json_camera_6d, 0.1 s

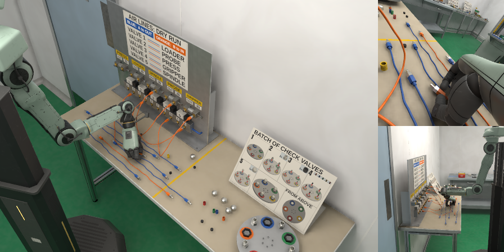R -251 156 1930, 25 74 63, -6 66 -75, 3, tips 22 39 128, 24 70 129, 8 53 86, -13 48 77. Base. Camera 1464, 0 -71 -70
{"arm": {"position": [-0.251, 0.156, 1.930], "rotation": [0.966, -0.147, -0.211, -0.062, 0.662, -0.747], "gripper": 0.003, "thumb": [0.022, 0.039, 0.128], "index": [0.024, 0.070, 0.129], "middle": [0.008, 0.053, 0.086], "ring": [-0.013, 0.048, 0.077]}, "base": [0.000, 0.000, 0.000]}

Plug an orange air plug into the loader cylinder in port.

{"arm": {"position": [-0.254, 0.146, 1.924], "rotation": [0.966, -0.148, -0.211, -0.062, 0.661, -0.748], "gripper": 0.000, "thumb": [0.022, 0.043, 0.127], "index": [0.024, 0.067, 0.129], "middle": [0.008, 0.053, 0.086], "ring": [-0.013, 0.049, 0.076]}, "base": [0.000, 0.000, 0.000]}
